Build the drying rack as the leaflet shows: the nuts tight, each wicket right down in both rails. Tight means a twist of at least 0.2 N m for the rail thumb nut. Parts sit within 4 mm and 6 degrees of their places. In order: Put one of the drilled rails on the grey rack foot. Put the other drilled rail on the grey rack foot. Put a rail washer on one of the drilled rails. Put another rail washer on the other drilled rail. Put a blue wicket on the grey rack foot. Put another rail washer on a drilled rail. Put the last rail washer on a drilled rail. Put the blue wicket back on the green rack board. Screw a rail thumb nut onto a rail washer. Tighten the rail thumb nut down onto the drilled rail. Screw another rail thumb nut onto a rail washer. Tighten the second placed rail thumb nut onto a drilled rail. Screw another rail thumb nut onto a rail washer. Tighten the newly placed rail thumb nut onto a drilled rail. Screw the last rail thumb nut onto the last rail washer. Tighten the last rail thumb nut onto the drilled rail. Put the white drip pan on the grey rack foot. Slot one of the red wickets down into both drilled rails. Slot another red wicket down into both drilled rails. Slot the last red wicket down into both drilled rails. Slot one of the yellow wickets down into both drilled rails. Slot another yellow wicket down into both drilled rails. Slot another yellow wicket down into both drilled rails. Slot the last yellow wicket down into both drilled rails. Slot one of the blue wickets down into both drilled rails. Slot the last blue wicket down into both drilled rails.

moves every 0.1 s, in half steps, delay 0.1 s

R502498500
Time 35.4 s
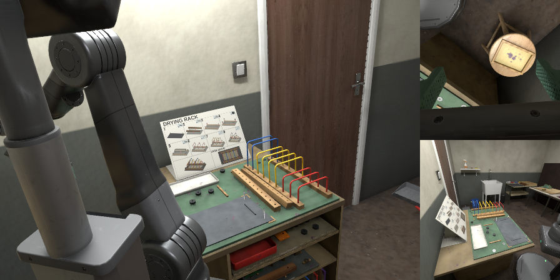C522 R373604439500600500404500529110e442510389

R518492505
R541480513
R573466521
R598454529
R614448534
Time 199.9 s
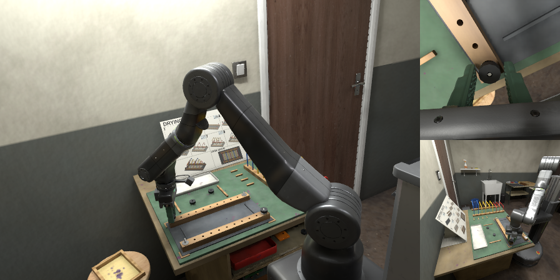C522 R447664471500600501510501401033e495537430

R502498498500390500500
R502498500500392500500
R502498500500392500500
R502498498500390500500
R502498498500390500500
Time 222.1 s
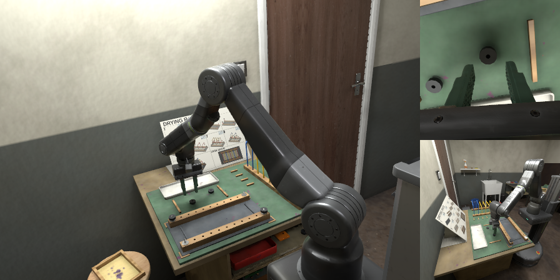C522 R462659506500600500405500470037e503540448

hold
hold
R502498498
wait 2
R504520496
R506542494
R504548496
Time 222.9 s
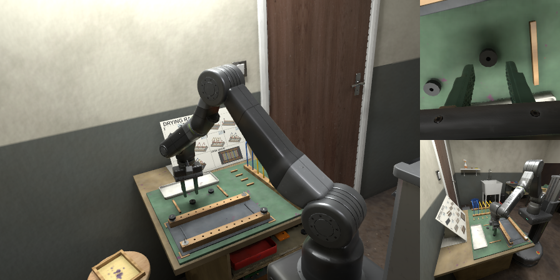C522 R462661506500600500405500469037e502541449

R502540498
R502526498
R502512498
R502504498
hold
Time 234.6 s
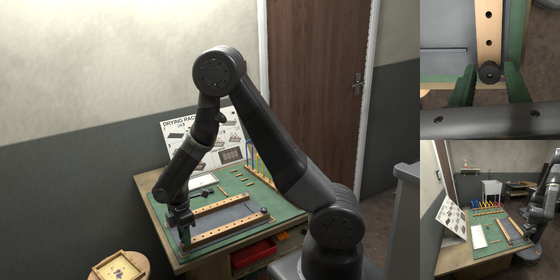C522 R462664440500600500558500418033e502526413

R502498500500390500500
R502498500500392500500
R502500498500392502500
R502500500500390502500
R502498500500390500500
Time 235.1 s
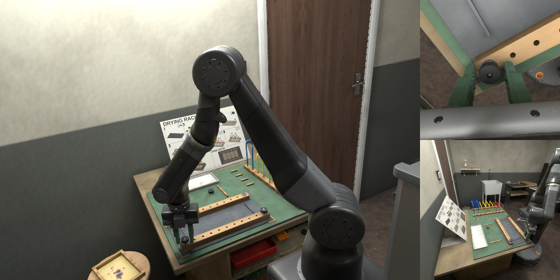C522 R462664440499600499600501510033e502526413

R502498500500390500467
R500498500500390502500
R502498500500398502500
R502498500500438500500
R502500500500480500500
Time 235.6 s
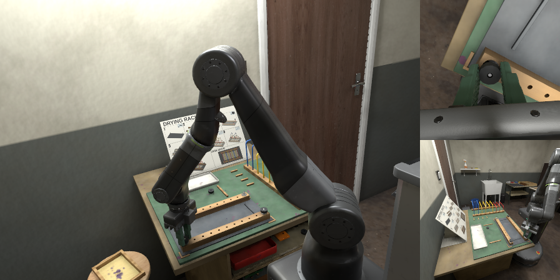C522 R462664440500600499547501588024e502526413

hold
hold
R502500500500546500500
R502500500500594500500
R502500500500608500500
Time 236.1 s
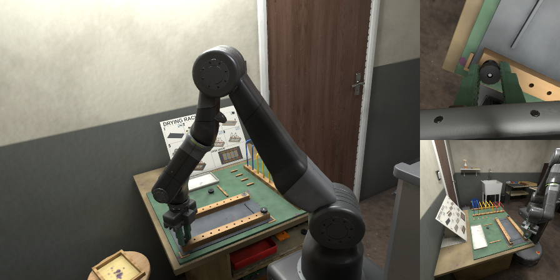C522 R462664440500600499564501576024e502526413

R502500500500608500500
R502500500500610498500
R502500500500610498500
R502500498500610500500
R502500498500610500500
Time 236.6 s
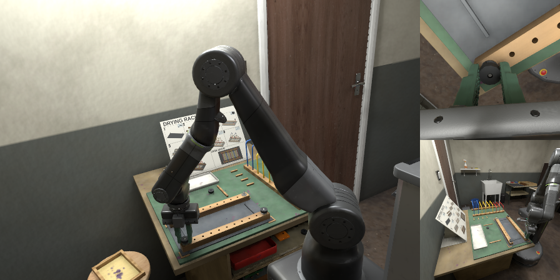C522 R462664440500600499598500482023e502526413

R502500498500610500500
R502500500500610500500
R500500500500608500500
R500500500500608500500
R500500500500610500500
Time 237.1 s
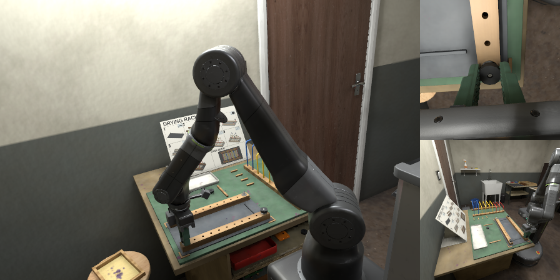C522 R462664440499600500533500406023e502526412

R500500500498610500500
R500500500498610500500
R500500500500610500500
R500500500500610500500
R500500500498610500500
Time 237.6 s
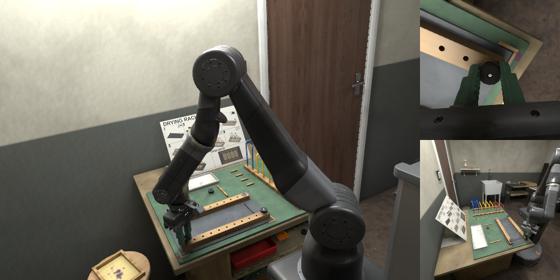C522 R462664439500600501443500418023e502526412

R500500502498610500500
R500500502500610500500
R502500502500610500500
R502500502500610500500
R502500502500610500500
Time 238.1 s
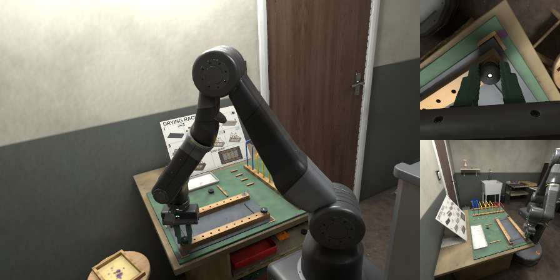C522 R461664440501600499402501520023e502526412

R502500502500608500500
R502500502500608500500
R502500502500610500515
R502500500500610500510
R504500500500602498500
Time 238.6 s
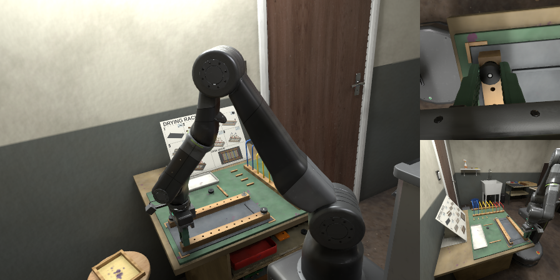C522 R461664440500600499469501595023e502526413

R504500500500562498500
R502500500500522500500
hold
hold
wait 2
R502498500500452500500
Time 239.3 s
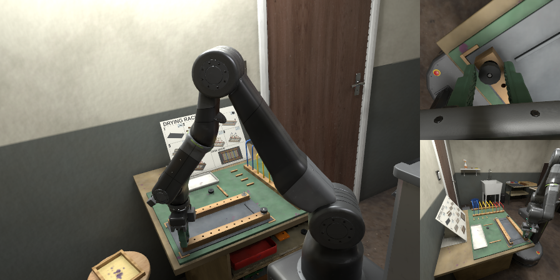C522 R462664440500600499507501600033e502526413

R502498500500406500500
R502498500500392502500
R502500500500390502500
R502500500500390500500
R502498500500390500500
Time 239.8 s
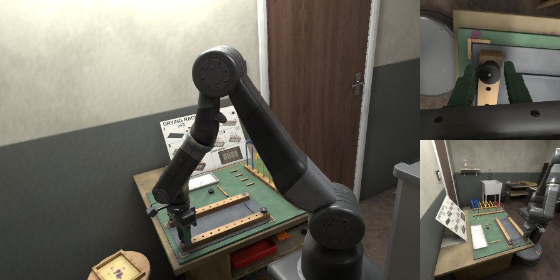C522 R462664440500600499435501576033e502526413

R502498498500390500500
R502498498500392500500
R502498500500392502500
R502498500500390502500
R502500500500390500500
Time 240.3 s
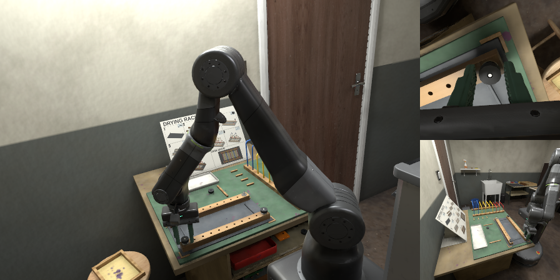C522 R461664440501600500400501492033e502526413

R502500500500390500500
R502498500500390500500
R502498500500392500500
R502498500500392500500
R502500500500390500500
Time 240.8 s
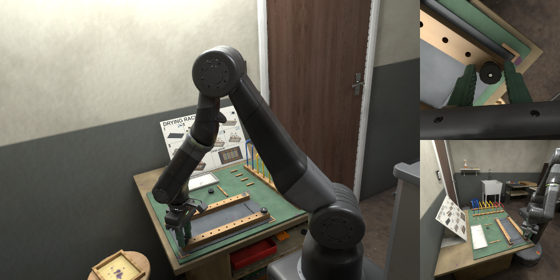C522 R462664440500600500467500405033e502526413

R502500498500390502500
R502498498500390502500
R502498500502390500500
R502498500502390500500
R502500500500392500500
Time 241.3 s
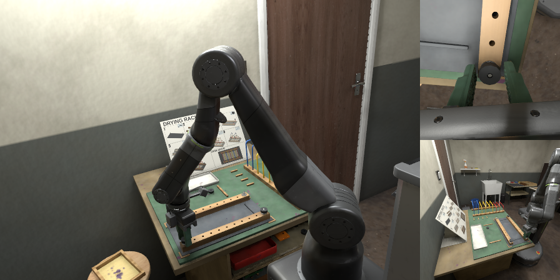C522 R462664440500600500558500419033e502526412

R502498500500392500500
R502498500500390500500
R502498500500390502500
R502500500500390502500
R502500500500390500467
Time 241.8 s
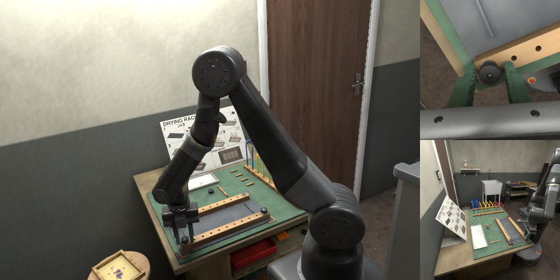C522 R462664440500600500598501520033e502526412

R502498498500392500500
R502498498500400500500
R502498500500436500500
hold
hold
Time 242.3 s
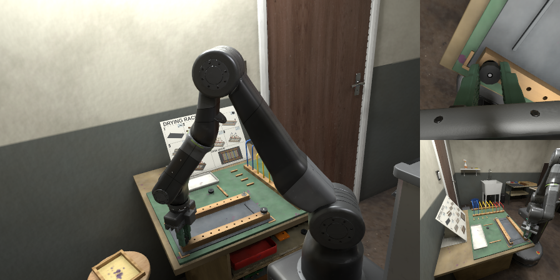C522 R462664440500600499545501589023e502526412

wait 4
R502498502
hold
hold
R502500502500546500500
R502500502500594500500
R502500502500610500500
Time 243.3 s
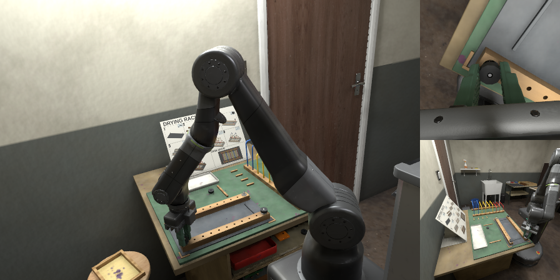C522 R462664440500600500548500588023e502526412

R502500502500610500500
R502500502500610500500
R502500502500610500500
R502500502500612500500
R502500502500612500500
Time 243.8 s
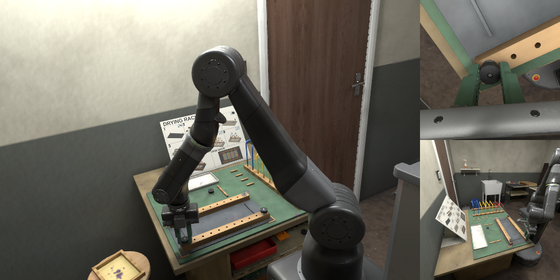C522 R462664440500600500600500493023e502526413

R502500502500610500500
R502500502500610500500
R502500502500612500500
R502500502500612500500
R502500502500612500500
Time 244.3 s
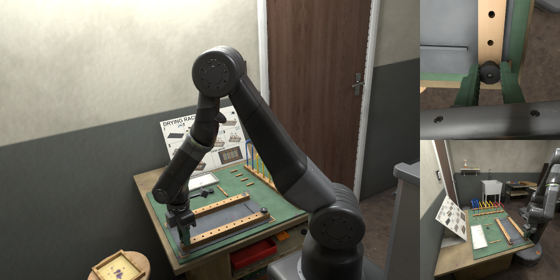C522 R462664439500600500543500410023e502526413

R502500502500612500500
R502500502500610500500
R502500502500610498500
R502500502500612500500
R502500502500612500500
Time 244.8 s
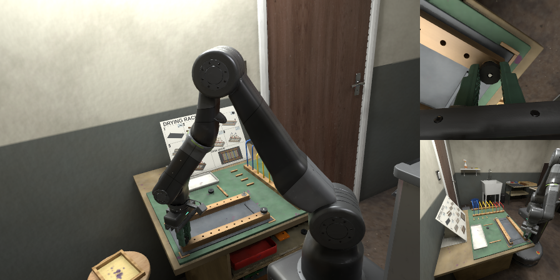C522 R461664440500600500443500418023e501526413

R502500502500610500500
R502500502500610500500
R502500502500612500500
R502500502500612500500
R502500502500610500500
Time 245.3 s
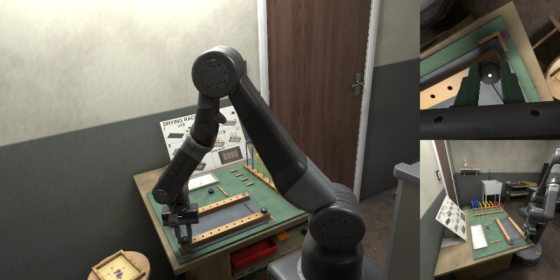C522 R461664440500600500400500509023e501526413

R502500502500610500500
R502500502500612500500
R502500502500612500514
R502500502500610500510
R502500502500604500500
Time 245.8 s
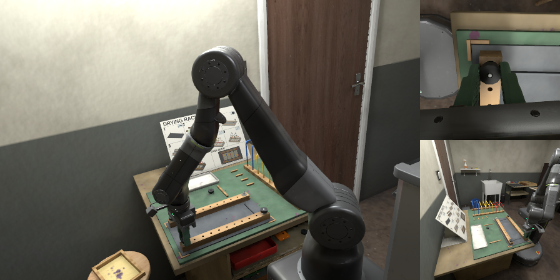C522 R462664440500600499458501591023e501526413

R502500502500564500500
R502500500500522500500
hold
hold
hold
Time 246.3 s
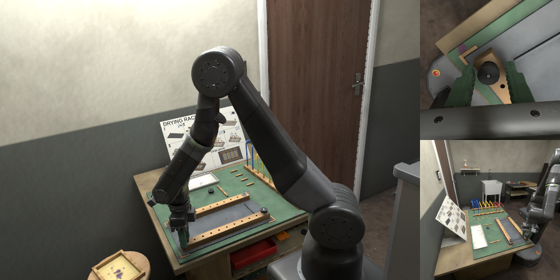C522 R462664441500600499507501600033e501526413

hold
hold
R502498498500454500500
R502498498500406500500
R502498500500392500500
R502500500500390502500
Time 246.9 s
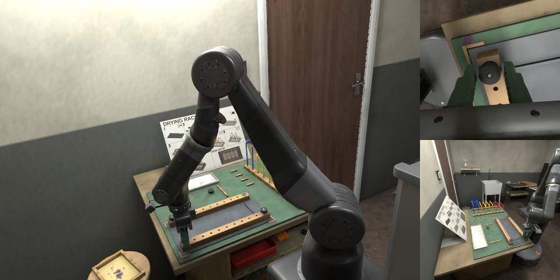C522 R462664440500600499462501593033e501526413

R502500500500390502500
R502498500500390500500
R502498500500390500500
R502498500500392500500
R502498500500392500500
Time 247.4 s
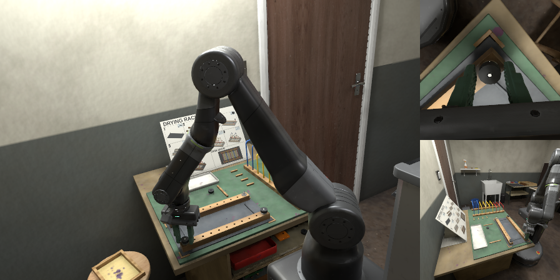C522 R461664440500600500401500513033e501526413

R502498500500390500500
R502500500500390500500
R502500500500390500500
R502498498500390500500
R502498498500390500500
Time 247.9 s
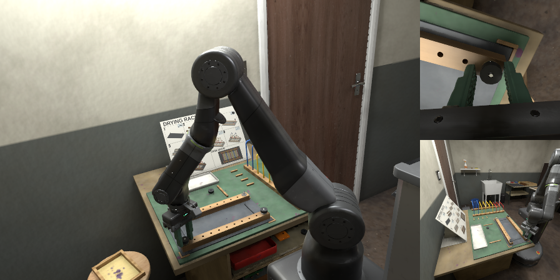C522 R461664440500600500440500420033e501526413

R502498500500392502500
R502500500500392502500
R502500500500390500500
R502498500500390500500
R502498500500390500500
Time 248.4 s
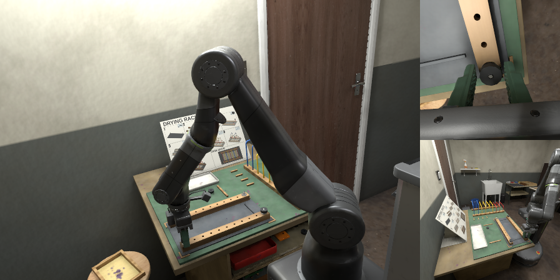C522 R462665440500600500530500404033e501526413

R502498500502390500500
R502500500500390502500
R502498498500392502500
R502498500500392500500
R502498500500390500500
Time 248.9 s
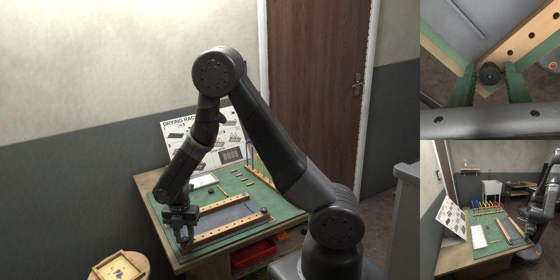C522 R462664440499600500598501478033e501526413

R502500500500390500500
R502500500500390502467
R502498500500390502500
R502498500500398500500
R502498500500438500500
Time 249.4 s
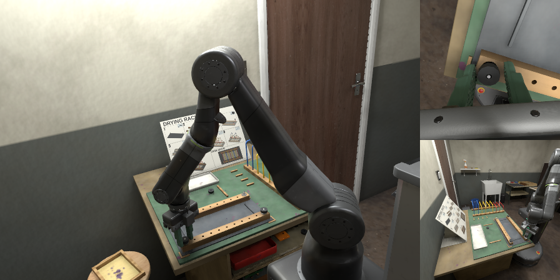C522 R462664440500600499559501581028e501526413

R504500500500480500500
hold
hold
R504500502500548500500
R504500502500594500500
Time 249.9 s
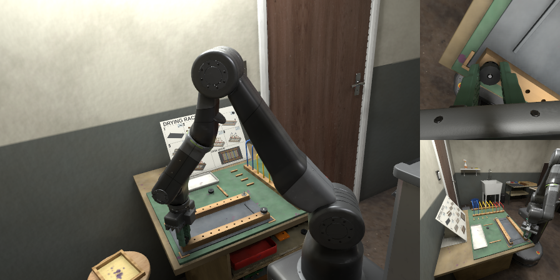C522 R462664440500600499548501588023e501526413

R504500502500610500500
R502500500500612500500
R502500500500612500500
R502500500500612500500
R502500500500610498500
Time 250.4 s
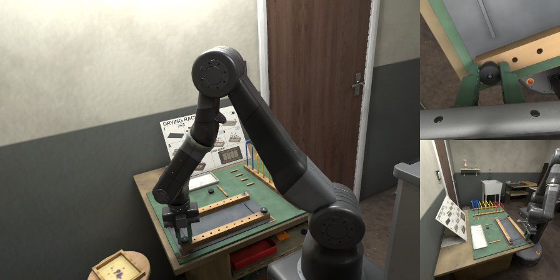C522 R462664440499600500600501503023e501526413

R502500500500610498500
R502500500500610498500
R502500500500610500500
R502500500500610500500
R502500500498610500500
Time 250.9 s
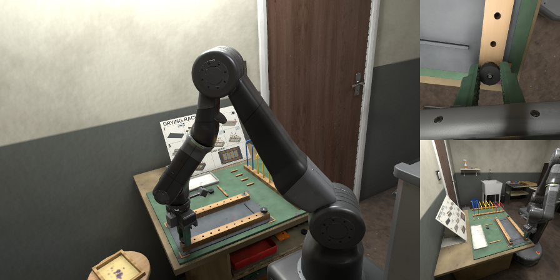C522 R462664440499600500552501414023e501526413

R502500500498610500500
R502500500500608500500
R502500502500608500500
R502500502500610500500
R502500502500610500500
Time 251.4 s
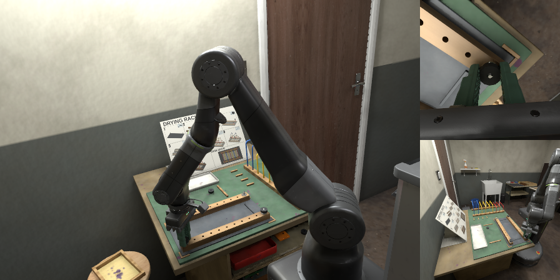C522 R462664440500600500452500412023e501526413

R502500502500610500500
R502500502500610500500
R502500502500610500500
R502500502500610500500
R502500502500608500500
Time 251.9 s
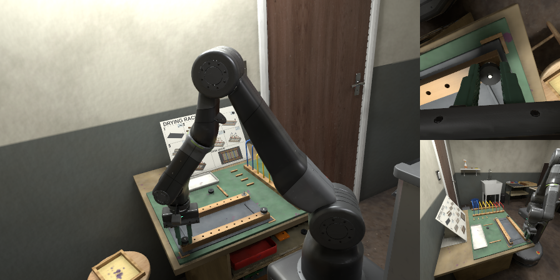C522 R461665440500600500400500499023e501526413

R502500502500608500500
R502500502498610500500
R502500502498610500500
R502500502500610498515
R504500502500610498510
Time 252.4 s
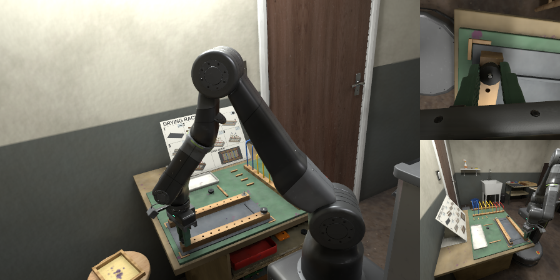C522 R461665440500600499450500586023e501526413

R504500502500602500500
R504500502500562500500
R504500502500520500500
hold
R504500502500500500500
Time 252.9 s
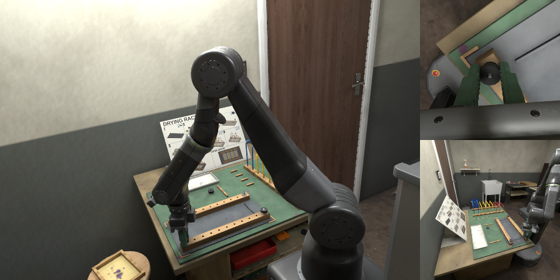C522 R462665440500600500507500600023e501526413

R502500500
hold
hold
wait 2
R502498498500454500500
R502498498500408500500
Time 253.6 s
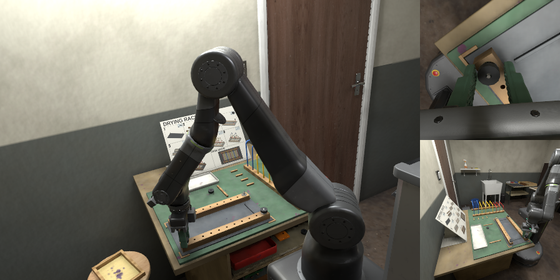C522 R462665440500600500502500600033e501527413

R502498500500394500500
R502500500500394500500
R502500500500394500500
R502498500500394500500
R502498500500394502500
